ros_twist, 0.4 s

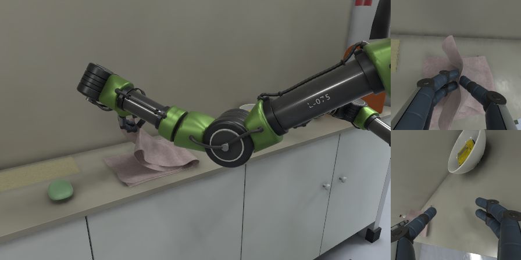R 637 -112 85, 74 52 -42, 0 -63 -77, 70, tips 0 -44 145, 12 43 147, -12 43 147. L 715 482 139, 58 -23 -78, -19 -97 14, 0, tips 0 13 145, 12 -3 147, -12 -2 146. Camera -109 766 436, 80 -49 -35, -53 -85 -1

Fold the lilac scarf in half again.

right_twist: {linear: {x: 0.000, y: 0.000, z: 0.000}, angular: {x: 0.00, y: 0.00, z: 0.00}}
right_gripper: {position: 0.070}
right_thumb: {thumb_x: 0.000, thumb_y: 0.000, thumb_z: 0.000}
right_index: {index_x: 0.000, index_y: 0.000, index_z: 0.000}
right_middle: {middle_x: 0.000, middle_y: 0.000, middle_z: 0.000}
left_twist: {linear: {x: 0.000, y: 0.000, z: 0.000}, angular: {x: 0.00, y: 0.00, z: 0.00}}
left_gripper: {position: 0.000}
left_thumb: {thumb_x: 0.000, thumb_y: 0.000, thumb_z: 0.000}
left_index: {index_x: 0.000, index_y: 0.000, index_z: 0.000}
left_middle: {middle_x: 0.000, middle_y: 0.000, middle_z: 0.000}
